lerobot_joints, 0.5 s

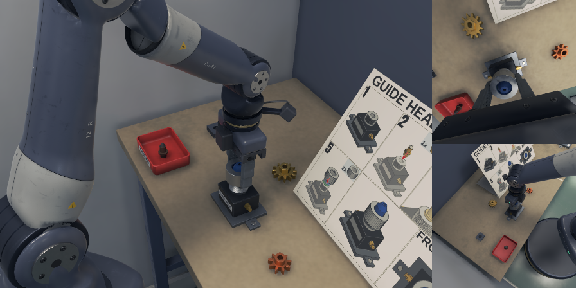R joints 35 29 100 1 52 -163, 382 -222 94, 0 1 -100, -79 -61 -1, 50. Torso joints 479. Camera -298 -351 736, 75 19 -64, 24 -97 -1
{"j1.pos": 34.9, "j2.pos": 28.5, "j3.pos": 99.6, "j4.pos": 0.7, "j5.pos": 52.5, "j6.pos": -162.7, "grip.pos": 45, "t1.pos": 479.3}

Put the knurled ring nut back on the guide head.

{"j1.pos": 34.9, "j2.pos": 29.6, "j3.pos": 100.4, "j4.pos": 0.7, "j5.pos": 50.1, "j6.pos": -127.7, "grip.pos": 35, "t1.pos": 479.2}
